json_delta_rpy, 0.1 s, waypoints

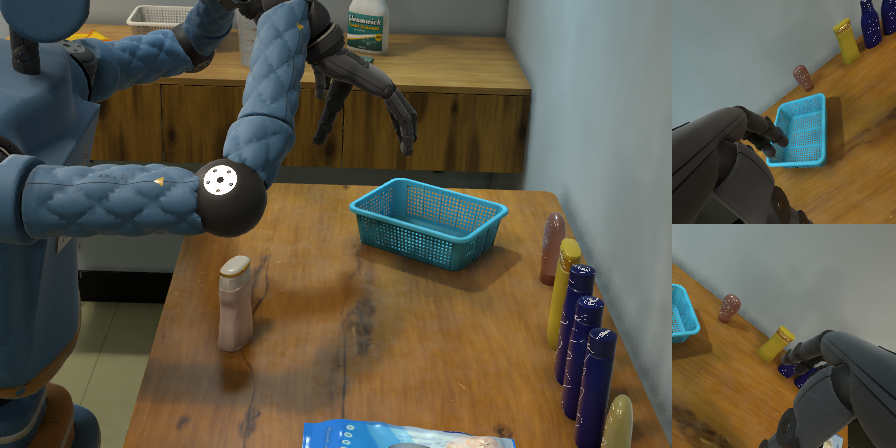R 595 -48 311, 0 0 -100, 100 0 0, 96, tips 17 -13 122, 29 106 124, 6 107 125, -18 107 121. L 484 287 275, -1 -4 -100, -100 4 1, 81, tips 17 2 124, 28 -96 125, 6 -95 125, -17 -95 121. Camera 541 -1513 843, 1 91 -41, 100 0 3

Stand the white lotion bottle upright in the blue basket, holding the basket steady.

{"right": {"position": {"x": 0.4, "y": 0.3, "z": 0.6}, "rotation": {"roll": 0.1, "pitch": -0.1, "yaw": 0.0}}, "left": {"position": {"x": -16.6, "y": -69.7, "z": -23.7}, "rotation": {"roll": -2.2, "pitch": 0.2, "yaw": -1.3}, "grip": 0.79, "thumb": {"thumb_x": 0.0, "thumb_y": -3.0, "thumb_z": 0.0}, "index": {"index_x": -0.1, "index_y": 2.6, "index_z": 0.0}, "middle": {"middle_x": 0.0, "middle_y": 2.3, "middle_z": 0.0}, "ring": {"ring_x": -0.2, "ring_y": 2.3, "ring_z": 0.0}}}
